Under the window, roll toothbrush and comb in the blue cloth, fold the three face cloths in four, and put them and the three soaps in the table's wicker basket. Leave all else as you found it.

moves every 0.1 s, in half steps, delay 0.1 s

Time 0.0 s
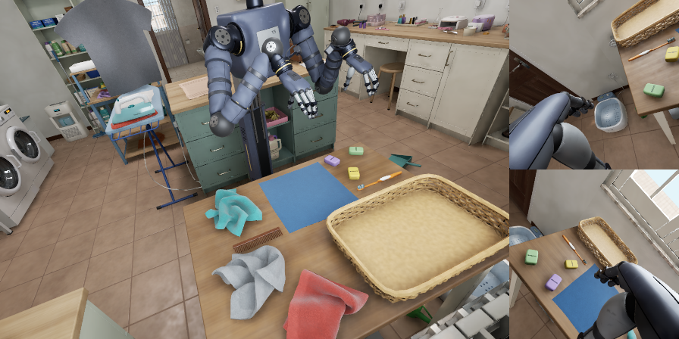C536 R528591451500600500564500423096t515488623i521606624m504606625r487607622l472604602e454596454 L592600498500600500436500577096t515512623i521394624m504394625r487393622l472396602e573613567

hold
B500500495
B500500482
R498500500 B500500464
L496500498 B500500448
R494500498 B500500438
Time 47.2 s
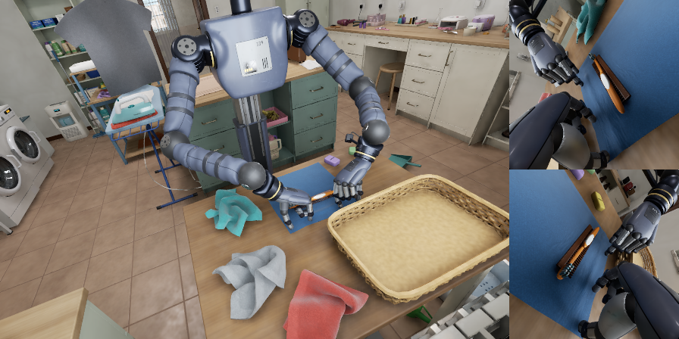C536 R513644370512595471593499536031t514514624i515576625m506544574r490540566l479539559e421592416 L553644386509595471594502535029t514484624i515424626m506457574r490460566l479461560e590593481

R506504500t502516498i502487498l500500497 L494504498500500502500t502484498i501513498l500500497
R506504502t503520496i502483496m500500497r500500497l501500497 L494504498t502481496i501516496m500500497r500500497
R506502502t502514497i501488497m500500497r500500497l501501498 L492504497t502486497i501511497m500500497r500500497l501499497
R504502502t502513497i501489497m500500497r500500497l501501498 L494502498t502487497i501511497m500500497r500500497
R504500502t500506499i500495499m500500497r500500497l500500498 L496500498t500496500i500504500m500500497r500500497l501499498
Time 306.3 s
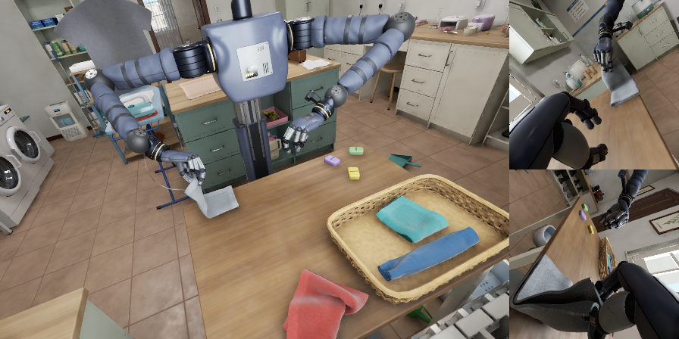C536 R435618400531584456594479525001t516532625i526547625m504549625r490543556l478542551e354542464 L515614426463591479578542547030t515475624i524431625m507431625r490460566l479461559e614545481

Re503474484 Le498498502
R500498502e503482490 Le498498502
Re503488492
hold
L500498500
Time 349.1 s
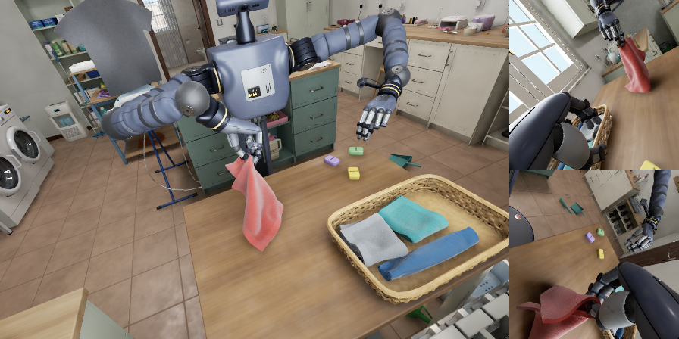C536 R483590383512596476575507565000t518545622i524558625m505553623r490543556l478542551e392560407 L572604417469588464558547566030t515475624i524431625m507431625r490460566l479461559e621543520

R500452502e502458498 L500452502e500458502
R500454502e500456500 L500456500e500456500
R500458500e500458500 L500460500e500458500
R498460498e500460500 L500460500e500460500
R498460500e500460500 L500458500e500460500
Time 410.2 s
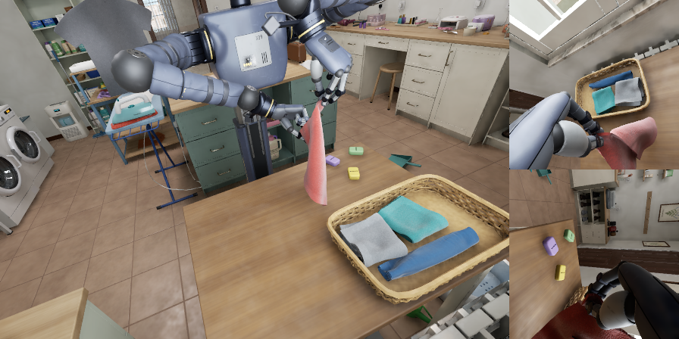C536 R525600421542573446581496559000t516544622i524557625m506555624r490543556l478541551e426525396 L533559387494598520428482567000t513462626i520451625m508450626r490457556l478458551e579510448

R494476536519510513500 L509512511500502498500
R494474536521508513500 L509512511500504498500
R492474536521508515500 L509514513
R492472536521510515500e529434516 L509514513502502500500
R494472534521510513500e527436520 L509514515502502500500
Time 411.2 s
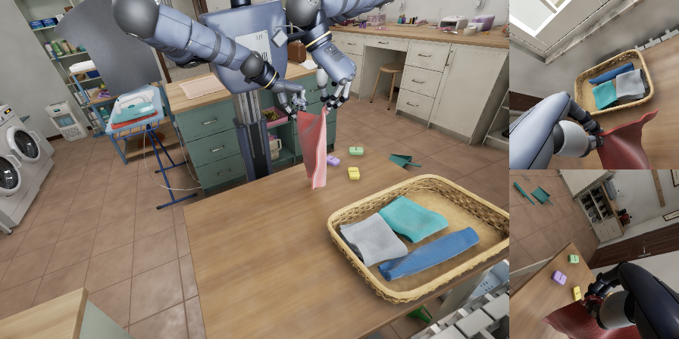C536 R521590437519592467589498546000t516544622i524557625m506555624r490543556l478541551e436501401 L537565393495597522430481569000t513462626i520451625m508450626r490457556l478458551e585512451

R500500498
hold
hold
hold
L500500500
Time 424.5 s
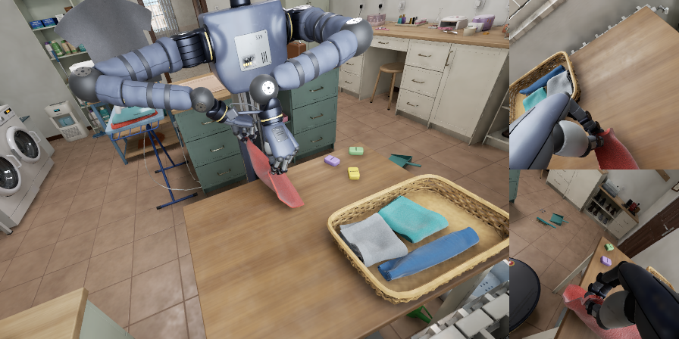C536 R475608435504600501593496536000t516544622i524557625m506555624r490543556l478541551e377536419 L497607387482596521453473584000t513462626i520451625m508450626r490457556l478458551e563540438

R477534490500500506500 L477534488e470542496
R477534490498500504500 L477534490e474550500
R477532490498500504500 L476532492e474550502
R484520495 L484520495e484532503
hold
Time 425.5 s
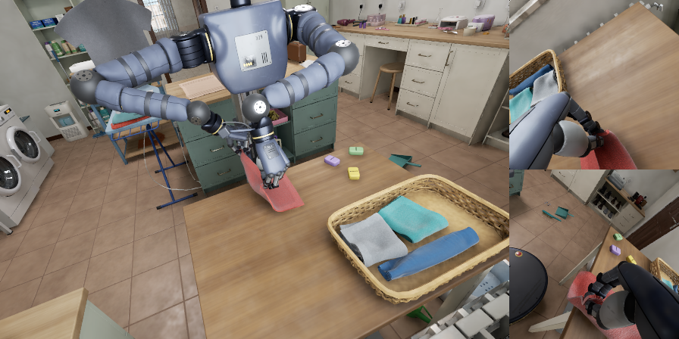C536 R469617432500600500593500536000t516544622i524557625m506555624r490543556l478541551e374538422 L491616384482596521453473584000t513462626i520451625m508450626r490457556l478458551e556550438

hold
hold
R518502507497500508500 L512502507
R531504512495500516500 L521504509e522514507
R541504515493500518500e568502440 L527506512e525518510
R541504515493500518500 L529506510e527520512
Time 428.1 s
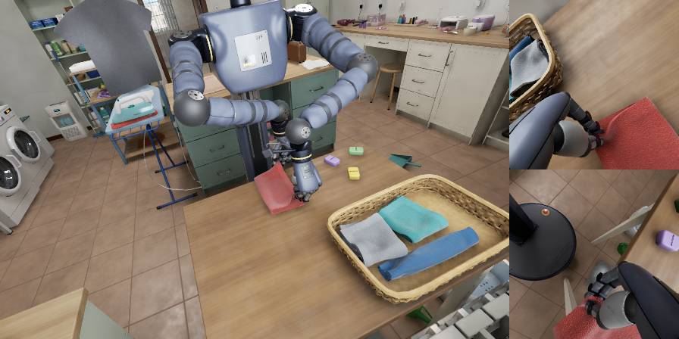C536 R499640444446581479576558529000t516544622i524557624m506554624r490543556l478541551e449557400 L514640393481593533467463587000t513462626i520451625m508450626r490457556l478458551e575564449

R504498500t501515494i498491497m500493497r500500501l500500501 Lt504472489i499513495m497511494r500501501l500500501
Rt500499499i499501500m500503500r500499502l501498503 L500498498t503489495i502501498m498500497r500503503
R504498502t499492501i500503500m500506501r500498506l501498505 L500498496t503495498i502498500m500498499r500503508l501503505
R512496507t499482502i500511501m500514501r500498509l501498507 L505496488t503506499i503488501m502489500r500501505l501502505
R521494511t499487502i500506501m501508501r500499507 L509494479t503502500i502494500m502495500r500500504
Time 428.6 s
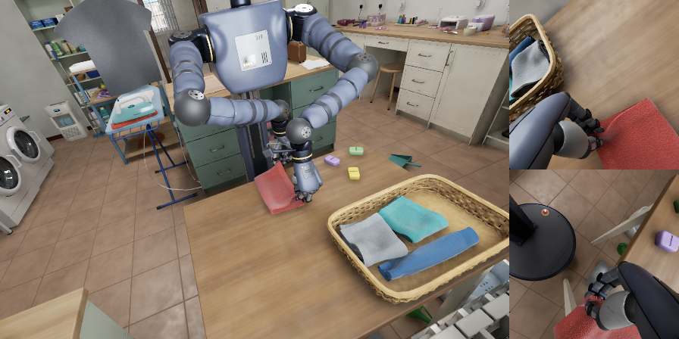C536 R500640444446581479576558529004t516540623i524559625m506558624r490541560l479539554e451557400 L514639392481593533467463587000t513462625i522447626m506446626r490460561l478460554e575564449

R527494514t500488501i500508500m500508500r500500504 L512494475t502511499i502485499m501488499r500500502l500500502
R525496514500500498500t500496500i500503500m500502500r500500502l500500502 L512492475500502500500t501503500i501497499m501497500r500501503l500500502
R519492513503508492500t500496500i500504500m500503500r500500501 L513486479496508498500t500508500i500493500m500493500r500500502
R513486513505514488500 L513478483492514497500t499504500r500500502l500500502
R509482515505518484500 L513476485490518497500t499504500
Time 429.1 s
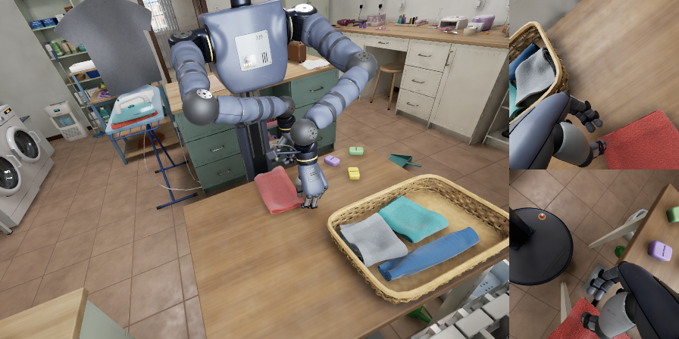C536 R506638448448584482579555527028t515526624i524568625m506568625r490540566l479539560e453558401 L518637386483593532470464588021t516471624i524435625m507435625r490460565l478460558e575562448

R509484513505518484500m500501500 L513478485490518497500
R505490508 L509486491494512498500t500501500
R502496502500504498500
hold
hold
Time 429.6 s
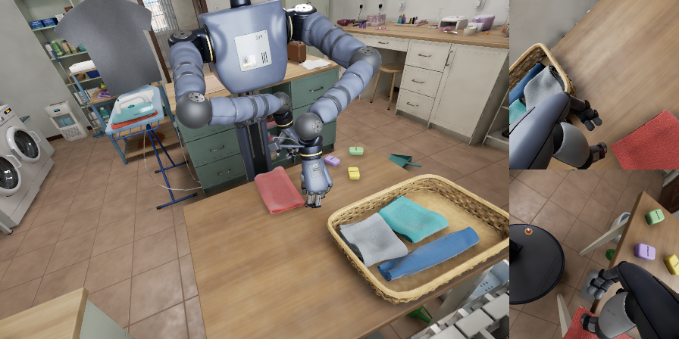C536 R508636450454588489586548520030t515525624i524569625m506569625r490540566l479539560e450559401 L520633384488595528479470593026t515473624i524433626m507433625r490460566l478461559e577560448

R492498503501504488500t500499500i500501500m500501500 L505492510492510499500
R484496505503508478500t500498500i500502500m500502500 L511486519486522499500t500501500i500499500m500499500
R480494507504510474500 L513482521482528499500e547484523
R480494507504512474500t500497500i500502500m500502500 L513480521482530499500e546484525
R482494505504512474500t500498500 L513482521482530499500t500501500e544486527
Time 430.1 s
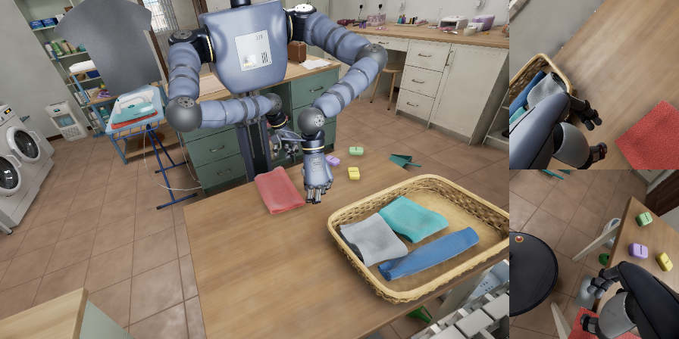C536 R505635451467594493593534515033t515523624i524571625m506571625r490540566l479539560e437561400 L522630387493598520494480598027t515474624i524432626m507432625r490460566l478461559e586557453

R482496505504510474500t500498500i500502500m500502500 L513484521482528501500i500499500m500499500
R482496507502510474500e427520513 L513482521482528501500
R479496509502512474500t500498500i500502500m500502500e427520517 L515482523482528499500t500501500
R480494507504512474500 L515482521482530499500
R480496505504510474500t500497500i500503500m500503500 L513482521482530499500
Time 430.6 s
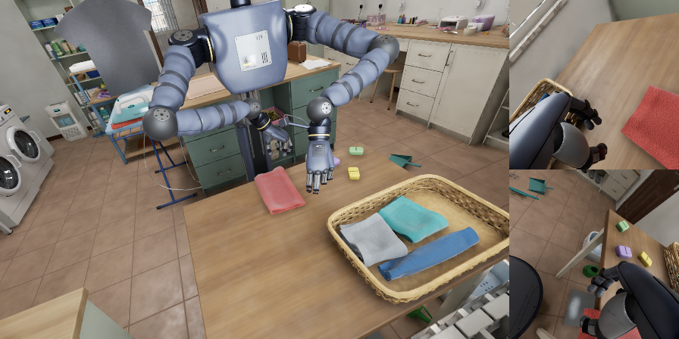C536 R501634453490600498599510505038t515520624i524574625m506574625r490540566l479539560e417567404 L526625392497600504521497598029t515475624i524431626m507431625r490460566l478461559e597555461

R480502501500514472500 L513484521482528501500
R480506497496520472500t500496500i500503500m500503500 L515486521484528501500
R478508497494522474500 L514490525488528503500
R476508494494520474500t500497500i500503500m500503500 L512496529494530506500
R478508495492520473500 L514502531495532508500
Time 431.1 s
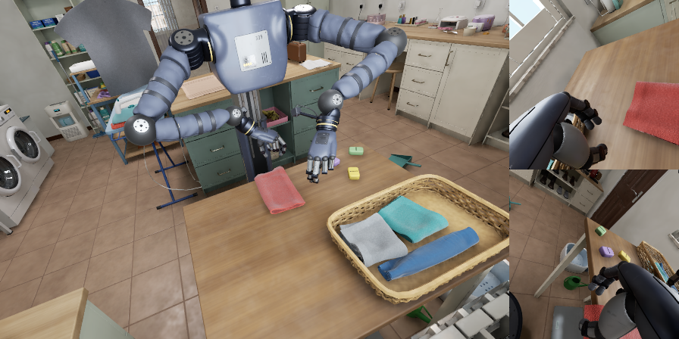C536 R497634452515599496598485490046t514516624i524577625m506577625r490540566l479539560e395574418 L530622397495599490546511588029t515475624i524431626m507431625r490460566l478461559e606551470

R478510495492522473500t501497500i500503500m500503500 L512500529495532508500e521462517
R478510495494522472500 L512500529495530508500e516446507
R478510495494520472500t500496500i500503500m500503500 L510500529495530508500e508436497
R478510495494518476500 L510502527495528508500
R482508495493518478500t500498500i500502500 L506502524497526508500
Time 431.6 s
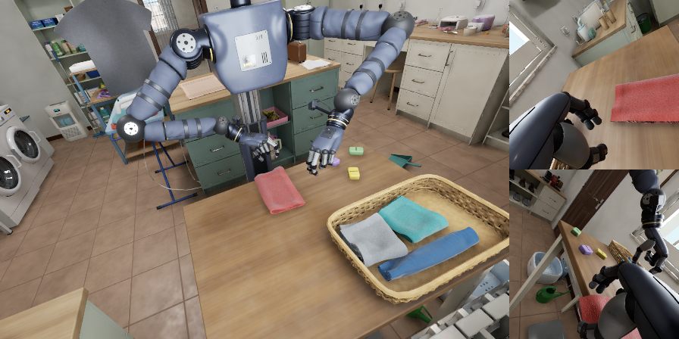C536 R492637451537592485588461473054t515512624i524581625m506581625r490540566l479539560e380578436 L532622405485598489568519571029t515475624i524431626m507431625r490460566l478461559e609538472

R482508495493518478500t500498500i500503500m500503500 L513500521496526506500e457390447
R480510495492520475500m500502500 L517498521494526506500e466424466
R484510497491522477500t500496500i500504500m500504500 L512500529495530508500e485466487
R496508500491526483500 L514500533497532508500e500494502
R502508498491530491500t500496500i500504500m500504500 L516502531498532506500e507506509
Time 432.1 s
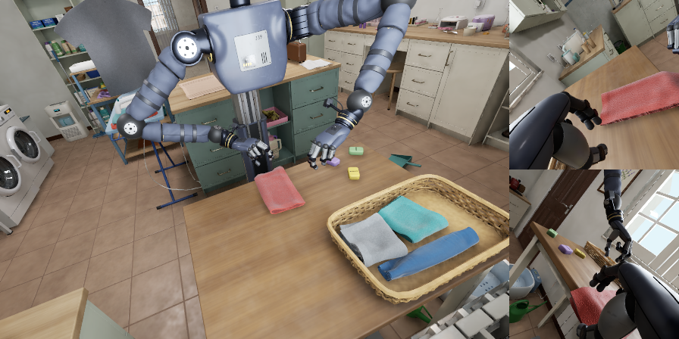C536 R487639449550582471572442461062t515509624i524586626m507585625r490540566l479539560e377583446 L535621412476596488582527550029t515475624i524431626m507431625r490460566l478461559e603522465

R502510496492532493500t500497500 L514502529496532506500e509512509
R502510496492532493500t500496500i500504500m500504500 L512502529495532508500e508512507
R500510496490532493500 L510502529495530508500e506508506
R500510496490532493500t500496500i500504500m500504500 L510502529495530508500e504508504
R502510496492532495500t500497500 L512498527495532508500e504508504
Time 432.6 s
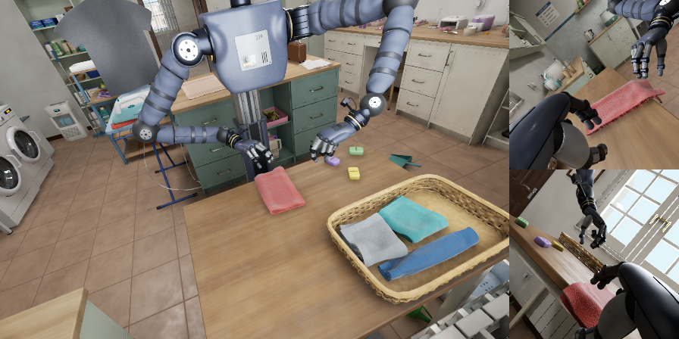C536 R488641447545575451554434448072t515504624i524591626m507590625r490540566l479539560e383594456 L538622420467594493591534523029t515475624i524431626m507431625r490460566l478461559e606525468

R502510496492532495500t500495500i500504500m500504500 L511500521496524506500e504510502
R502510496492530493500 L505502510e502510500
R502510496490530493500t500496500i500504500m500504500 L500500504500504500500e500500500
R502510498492532493500
R502510498492532493500t500496500i500504500m500504500
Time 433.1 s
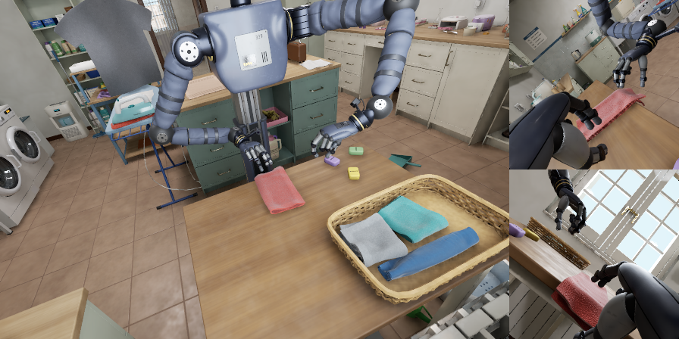C536 R488644445532569435533427440083t515498624i524596626m507596625r490540566l479539560e393603466 L540622424463593496592537509029t515475624i524431626m507431625r490460566l478461559e606526468

R502510496492532493500 L500500500
R502508496492524495500
hold
hold
hold
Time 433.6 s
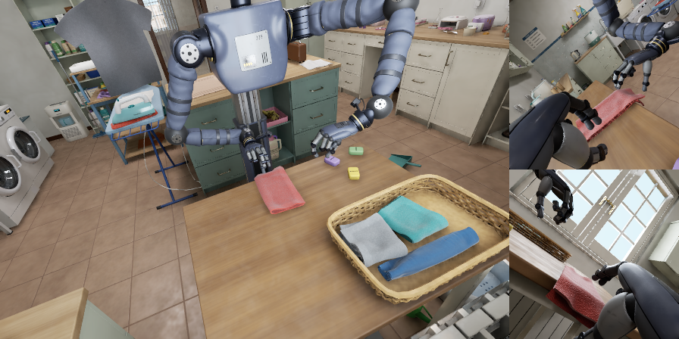C536 R488645444521564426518423439090t515494624i524600626m507599625r490540566l479539560e400607472 L540622424463593496592537509029t515475624i524431626m507431625r490460566l478461559e606526468

hold
hold
R505506492496502500500t500499500i500501500m500502500
R507512482492500497500t500498500i500502500m500503500
R509516479490500497500
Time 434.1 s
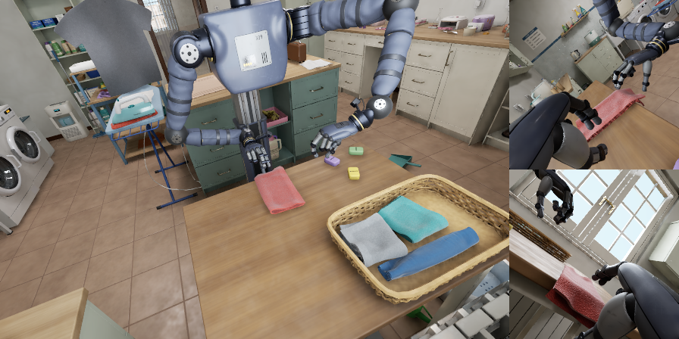C536 R488646443521562425518422440092t515493624i524600626m507600625r490540566l479539560e401608472 L540622424463593496592537509029t515475624i524431626m507431625r490460566l478461559e606526468

R507518480490500497500t500498500i500502500m500502500e519508485
R507516480490500497500
R507514480490500497500
R507510478494500498500
R508506474
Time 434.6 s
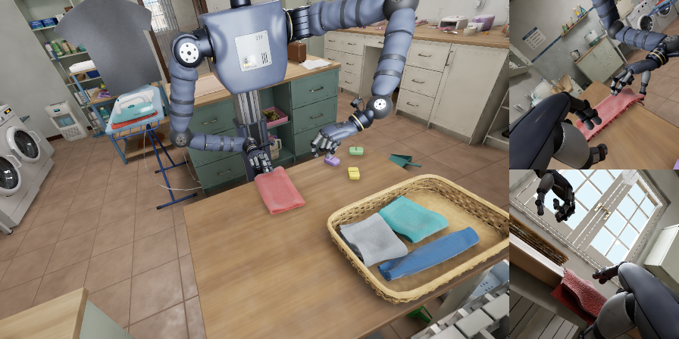C536 R490650437523554419516416448096t515491624i524603625m507602625r490540566l479539560e405610469 L540622424463593496592537509029t515475624i524431626m507431625r490460566l478461559e606526468

R508504474
R508504474
R508502474
R508502476t500504500i500497500m500496500 L500500500
R503498492
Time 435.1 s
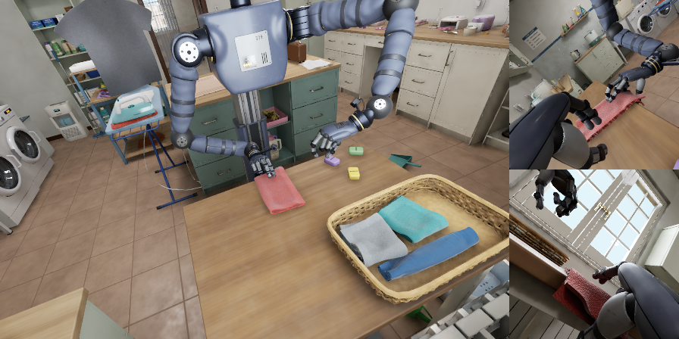C536 R492651430523554419515416448096t515491624i524603625m507602625r490540566l479539560e407610466 L540622424463593496592537509029t515475624i524431626m507431625r490460566l478461559e606526468

R498492504t500505500i500496500m500495500
R497490510t500505500i500496500m500495500
R497490512t500506500i500492500m500495500
R495488516t500506500i500491500m500495500
R495488516t500509500m500491500
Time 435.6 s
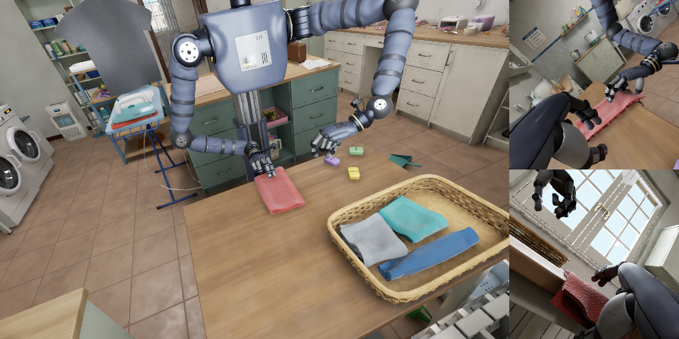C536 R492649432523554419515416448078t515500624i524593626m507594625r490540566l479539560e405610467 L540622424463593496592537509029t515475624i524431626m507431625r490460566l478461559e606526468

R495488516i500496500
R495486514t500507500m500497500r500500499l500500499
R495486512t500502500i500498500m500497500r500500501l500500499
R497486512t500509500i500490500m500490500r500500501l501500500
R497486512t500511500i500489500m500488500
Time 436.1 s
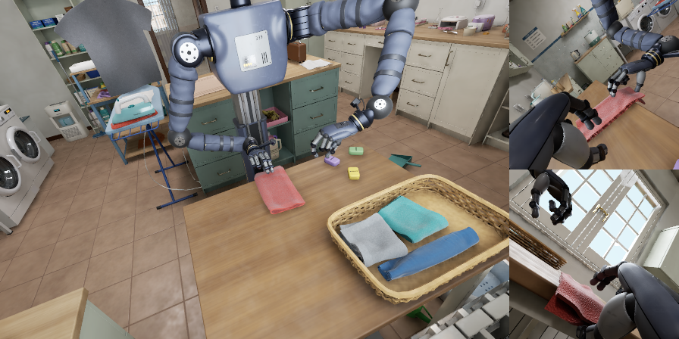C536 R491645436523555419515416448063t515509624i524587626m507586625r490540566l479539559e403609468 L540622424463593496592537509029t515475624i524431626m507431625r490460566l478461559e606526468

R497486512t500511500i500489500m500488500
R497488510t500510500i500488500m500488500r500500499
R497492508t500502500i500494500m500495500
R497492508t500502500i500494500m500495500
R497492508t500503500i500494500m500495500
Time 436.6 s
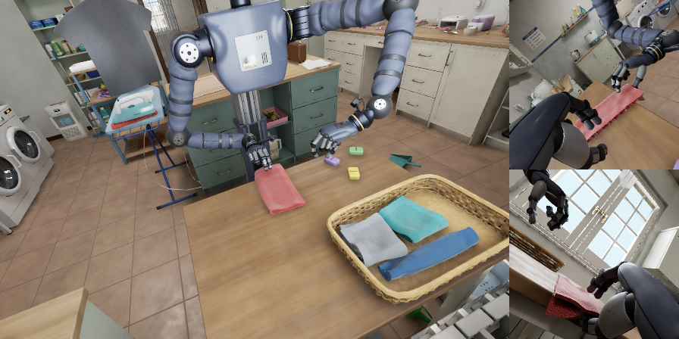C536 R490642438523555419516416448033t515522624i524570626m507569625r490540566l479539560e402608469 L540622424463593496592537509029t515475624i524431626m507431625r490460566l478461559e606526468

Rt500504500i500494500
Rt500505500i500493500m500495500
Rt500505500i500493500m500495500
Rt500505500i500493500m500495500
Rt500505500i500493500m500495500
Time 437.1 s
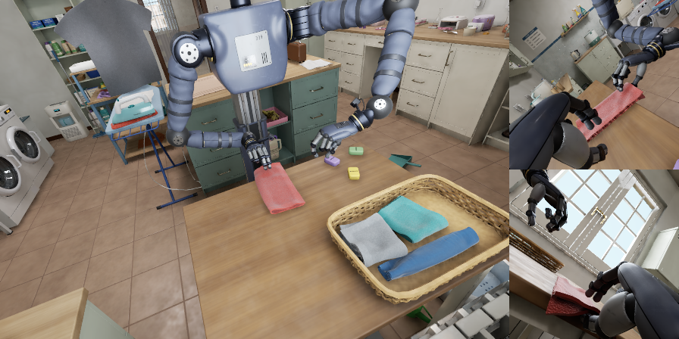C536 R490641439523554419515416448019t515527625i524560626m507562625r490540566l479539560e402608469 L540622424463593496592537509029t515475624i524431626m507431625r490460566l478461559e606526468

Rt500505500i500493500m500495500
Rt500505500i500493500m500495500
Rt500505500i500493499m500494500
Rt500506500i499493498m500494500
Rt500506499m500494499
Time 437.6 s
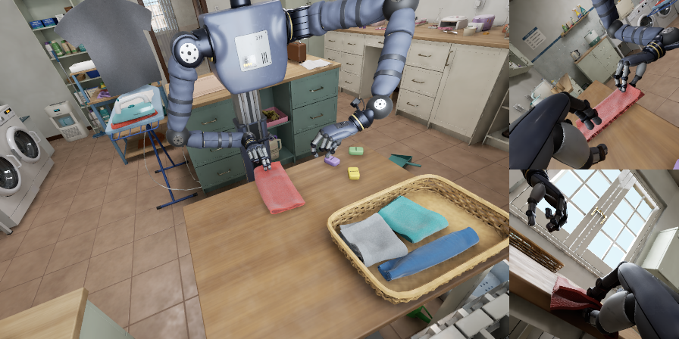C536 R490641439523554419515416448004t515533625i525551626m507554626r490540566l479539560e402608469 L540622424463593496592537509029t515475624i524431626m507431625r490460566l478461559e606526468

Rt500508499m500493499
Rt501511497i498494498m499495497l500500499
Rt502521493i496490496m498491495r500500497l500500498
Rt503530487i495485493m498486491l500500497
Ri495485493r500500497
Rr500500497l501500497
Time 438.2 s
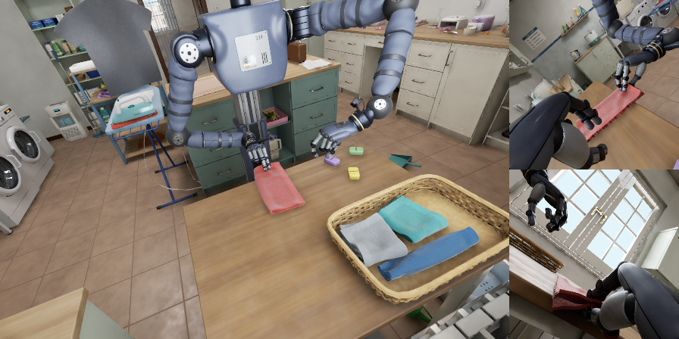C536 R490641439523554419515416448000t513536625i521551626m504551626r490540563l479539557e402608469 L540622424463593496592537509029t515475624i524431626m507431625r490460566l478461559e606526468

Ri498484493r500500497
Rr500500497l501501498
R502494496502500500500r500500497l500500498
R505476486510500503500l500500498
R508462474518500505500r500501497l500500498e485490479
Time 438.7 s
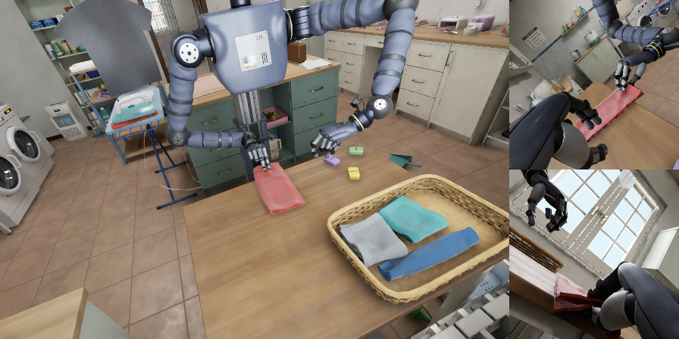C536 R490640439523556420516417447000t513537624i522550626m503551626r491540559l479539554e401608469 L540622424463593496592537509029t515475624i524431626m507431625r490460566l478461559e606526468

R508456470520500505500
R508458470522500505500l500501499
R508462470524500508500r499501499
R510464469526500508500l500501499
R510466467526500508500r499501499l500501499
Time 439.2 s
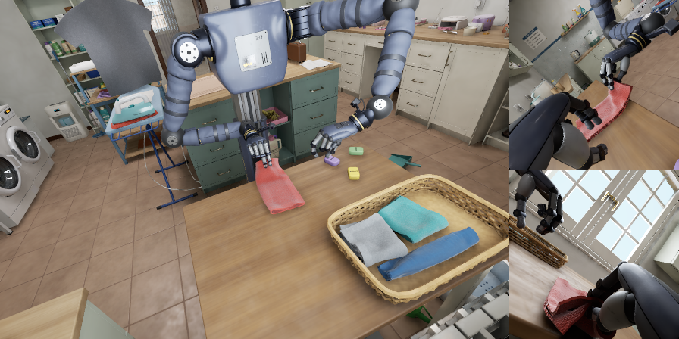C536 R492630431519572433520431431000t513537624i522550626m503551625r490541557l479540552e399606464 L540622424463593496592537509029t515475624i524431626m507431625r490460566l478461559e606526468

R508466466526500508500r500502499
R508466466526500508500l500501500
R510470465528502508500e522502469
R511478461530502508500e531502462
R513484459532500508500
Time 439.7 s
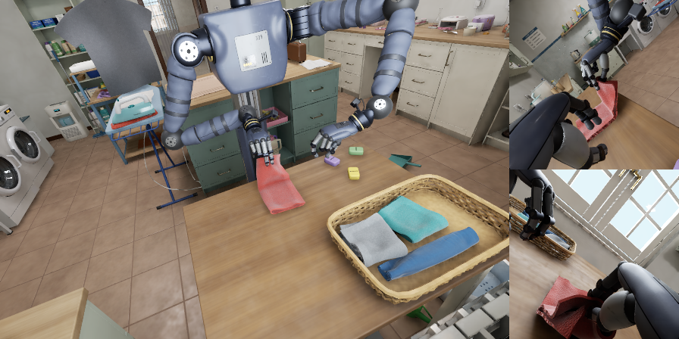C536 R495622422513588454524452416000t513536625i522550625m503550625r490543556l478542551e403606457 L540622424463593496592537509029t515475624i524431626m507431625r490460566l478461559e606526468

R513488457533500510500
R513488455533500510500
R513488457533500510500
R513492459532500508500
R511500461530500508500
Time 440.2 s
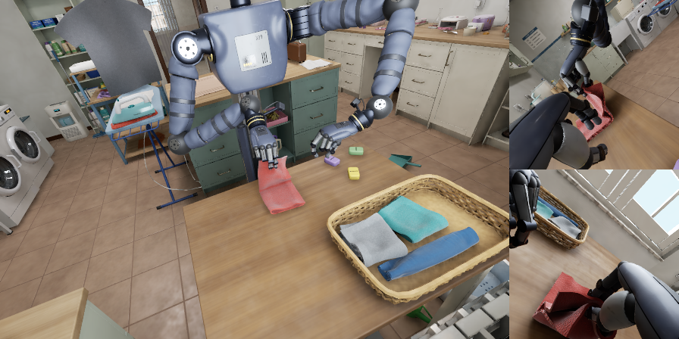C536 R498620412504598482527482406000t513536625i522550625m503550625r490543556l478542551e414607446 L540622424463593496592537509029t515475624i524431626m507431625r490460566l478461559e606526468

R510508463528500508500
R510514465526500508500
R510514465526500508500
R510514465526500508500e530488468
R510514463526500508500
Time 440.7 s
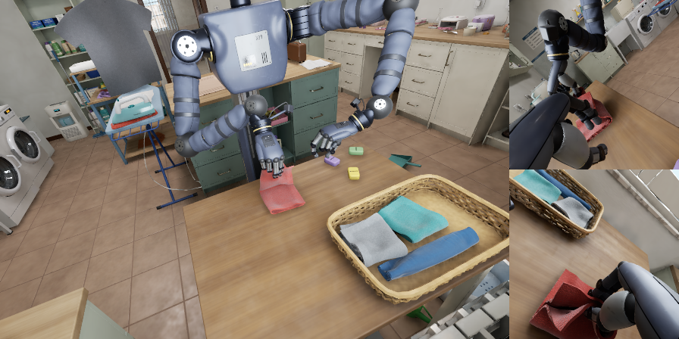C536 R500623403497600507528508404000t513536625i522550625m503550625r490543556l478542551e423605438 L540622424463593496592537509029t515475624i524431626m507431625r490460566l478461559e606526468

R510514463526500506500
R508518466526500506500
R506526470526502508500
R508534474526502508500m501488494
R508536474526500508500
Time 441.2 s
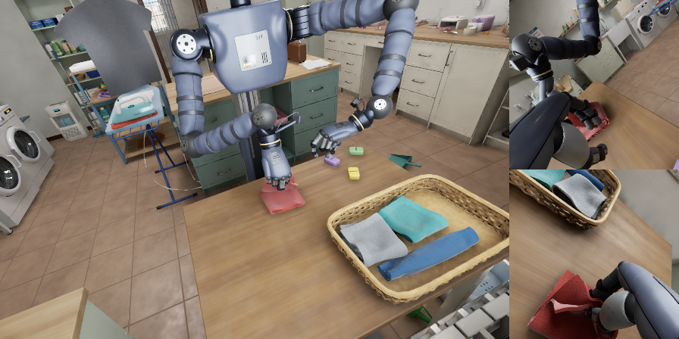C536 R502628395491594532526533409000t513536625i522549625m504550624r490543556l478542551e432602432 L540622424463593496592537509029t515475624i524431626m507431625r490460566l478461559e606526468

R508538472526500508500
R508538474526500508500
R505532478522500505500e524480473
R503516488512500503500e507486480
hold
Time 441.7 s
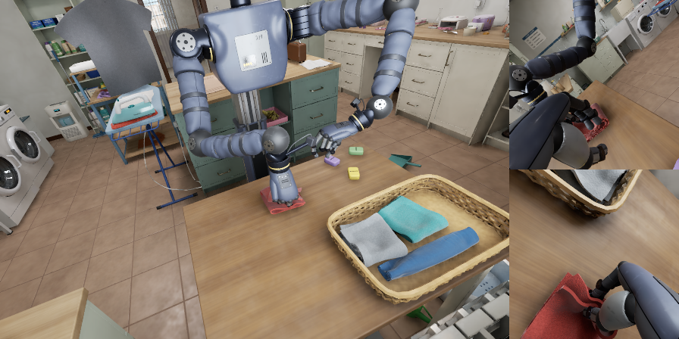C536 R504637389485584552523554419000t515535625i522549625m508549625r490543556l478542551e439598426 L540622424463593496592537509029t515475624i524431626m507431625r490460566l478461559e606526468

hold
hold
hold
R500498498t503526490i498488495m497491495r500500501
R500496498t501516495i500496498m498497498r500500503l500499501
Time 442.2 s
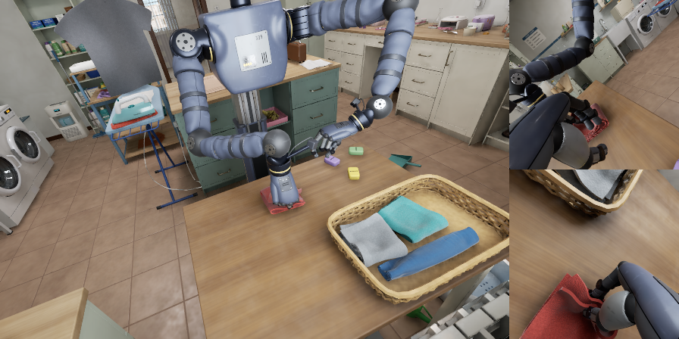C536 R504637389485584552523554419000t515535625i523549625m508549625r490543556l478542551e439598426 L540622424463593496592537509029t515475624i524431626m507431625r490460566l478461559e606526468

R500494498t500498499i500511500m499511500r500498507l501498505
R500494496t499503499i499508500m499505500r500498508l501498508
R505494484t499494499i499515500m499513500r500498506e501486482
R508494472t500497500i499507500m499506501r500499503e504474470
R508494464t500490500i499510500m500511500r500500502l500500501e510474473
